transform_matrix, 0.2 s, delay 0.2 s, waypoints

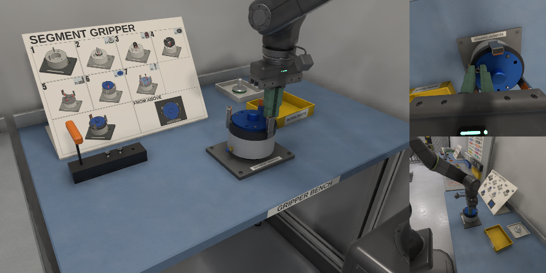R 452 72 118, 0 0 -100, 10 99 0, 9. Base. Camera -38 579 459, 72 -48 -51, -55 -84 1
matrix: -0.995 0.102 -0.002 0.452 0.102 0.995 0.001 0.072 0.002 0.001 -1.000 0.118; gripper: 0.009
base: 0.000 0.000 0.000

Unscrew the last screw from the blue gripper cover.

matrix: -0.994 0.106 -0.002 0.451 0.106 0.994 -0.001 0.071 0.002 -0.001 -1.000 0.117; gripper: 0.016
